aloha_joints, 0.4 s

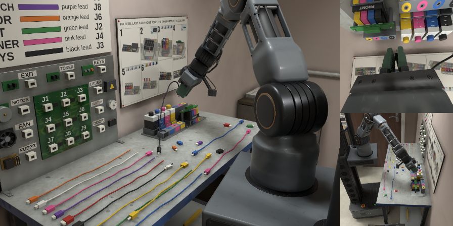R joints 50 34 96 46 29 -82, 480 -395 993, 56 -13 -82, 11 99 -8, 11. Torso joints 530. Base. Camera 4 690 1301, 42 -85 -32, -90 -44 0
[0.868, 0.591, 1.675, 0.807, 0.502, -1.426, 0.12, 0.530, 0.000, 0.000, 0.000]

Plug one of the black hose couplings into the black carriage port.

[0.845, 0.810, 1.425, 0.747, 0.544, -1.258, 0.00, 0.530, 0.000, 0.000, 0.000]
